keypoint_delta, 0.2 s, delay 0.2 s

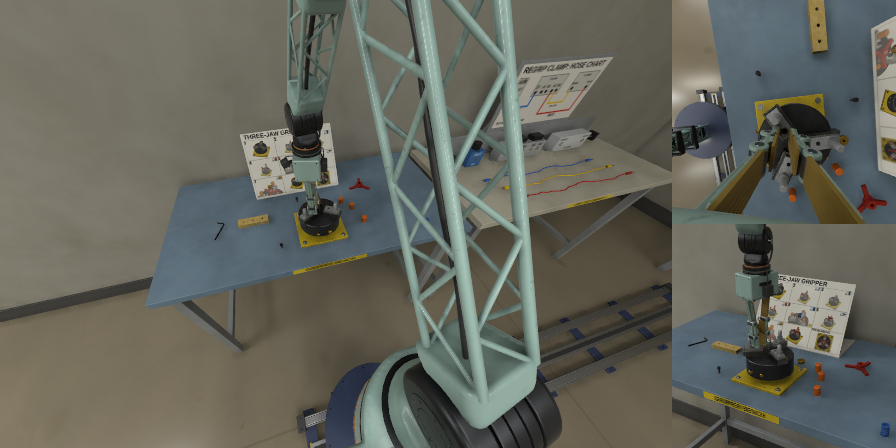R -89 598 627, 0 100 1, -2 -1 100, 19. Camera 745, 0 74 67, 100 0 0

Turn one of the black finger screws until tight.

R498500507523500506477500490
